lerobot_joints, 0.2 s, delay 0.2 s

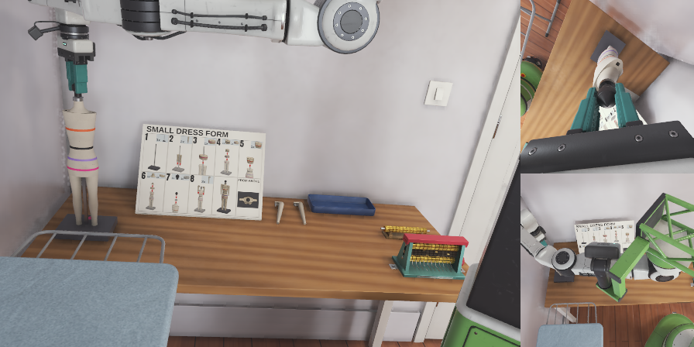R joints -38 87 84 44 -84 -92 93, 969 144 433, 0 0 -100, 99 -14 0, 26. Torso joints 569. Base. Camera -3 776 683, 48 -79 -38, -82 -56 10
{"j1.pos": -38.2, "j2.pos": 86.8, "j3.pos": 84.4, "j4.pos": 43.5, "j5.pos": -83.7, "j6.pos": -91.6, "j7.pos": 93.2, "grip.pos": 28, "t1.pos": 568.9, "forward.pos": 0.0, "left.pos": 0.0, "turn_left.pos": 0.0}

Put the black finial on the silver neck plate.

{"j1.pos": -38.2, "j2.pos": 86.4, "j3.pos": 83.9, "j4.pos": 43.5, "j5.pos": -83.2, "j6.pos": -91.7, "j7.pos": 141.7, "grip.pos": 0, "t1.pos": 571.2, "forward.pos": 0.0, "left.pos": 0.0, "turn_left.pos": 0.0}
